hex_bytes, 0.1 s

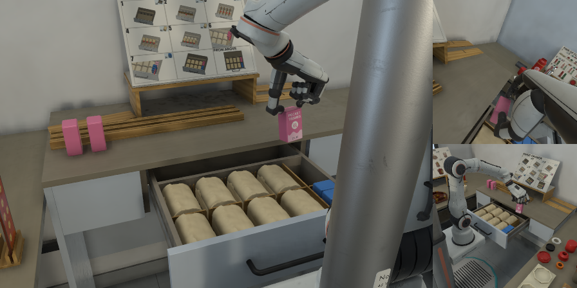R 188 348 893, -2 99 16, 86 -7 51, 27, tips 24 34 155, 24 100 157, 9 64 89, -14 61 80, -31 59 72. Base. Camera 583, -1 44 90, 100 1 0

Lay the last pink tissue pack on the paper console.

8987407F0823815738E9D800800800800800800800800800800800800800800800800800800
